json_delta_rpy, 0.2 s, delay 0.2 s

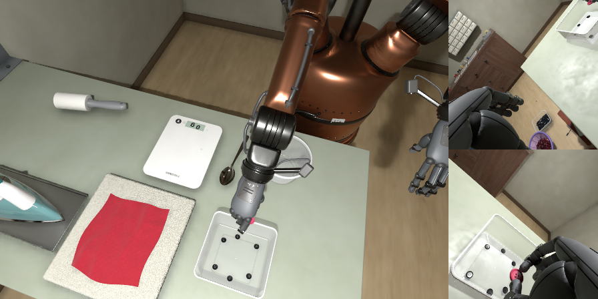R 701 -146 861, 5 7 -100, 98 -21 3, 7, tips 15 25 90, 15 52 92, 5 37 54, -9 36 48. L 520 151 950, 0 0 -100, -100 0 0, 81, tips 13 10 103, 18 -89 104, 3 -89 105, -11 -90 102. Camera 918 -140 1463, -52 -16 -84, -31 95 1

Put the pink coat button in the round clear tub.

{"right": {"position": {"x": -21.4, "y": 4.8, "z": 2.1}, "grip": 0.00}}
